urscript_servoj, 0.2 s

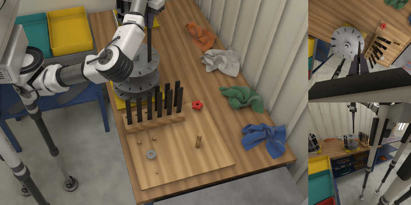R joints 25 115 -69 90 -64 109 24, 666 209 1236, 0 0 -100, 77 -63 0, 5. Torso joints 686. Base. Camera 616 -812 1987, 4 64 -77, 100 -7 0
servoj([0.4324, 2.0003, -1.2052, 1.5719, -1.1107, 1.9051, 0.4136])
rq_move(242)
set_torso([0.686])
set_base([0.000, 0.000, 0.0000])

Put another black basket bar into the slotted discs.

servoj([0.2740, 2.0081, -1.2446, 1.5000, -1.1386, 1.8985, 0.3193])
rq_move(254)
set_base([0.000, 0.000, -0.0003])
